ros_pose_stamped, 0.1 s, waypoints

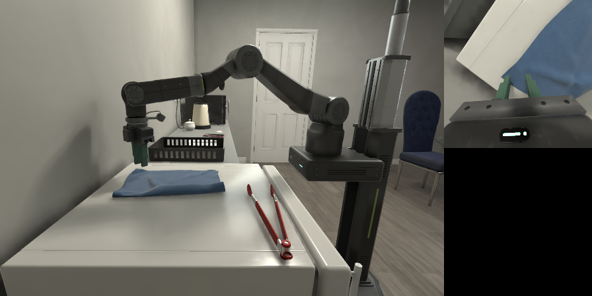R 783 208 895, -1 0 -100, -77 64 0, 32. Camera 515 920 1124, -1 -97 -24, -100 1 1
pose: {position: {x: 0.7834, y: 0.2082, z: 0.8952}, orientation: {x: 0.427, y: -0.904, z: -0.001, w: 0.003}}
gripper: {position: 0.0321}

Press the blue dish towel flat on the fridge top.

pose: {position: {x: 0.7873, y: 0.2084, z: 0.8732}, orientation: {x: 0.427, y: -0.904, z: -0.001, w: -0.004}}
